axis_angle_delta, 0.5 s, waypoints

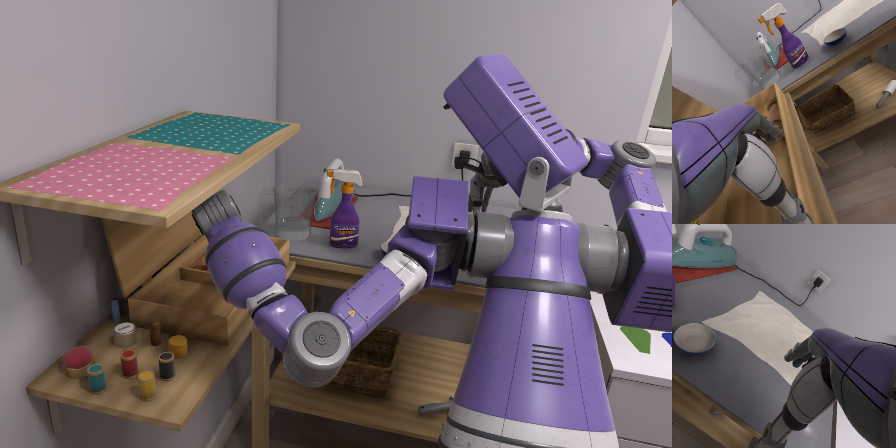R 413 76 183, 0 0 -100, 100 0 0, 96, tips 15 -12 123, 21 106 124, 4 106 125, -13 107 122. L 81 552 113, 3 0 -100, -100 -4 -3, 96, tips 15 12 123, 21 -106 124, 4 -106 125, -13 -107 122. Base. Camera -865 245 676, 91 12 -40, 16 -99 6

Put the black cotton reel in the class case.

right position: 0.0 0.0 0.0
left position: -3.1 -3.1 -1.2; rotation: 0.07 -0.40 0.91 20.0
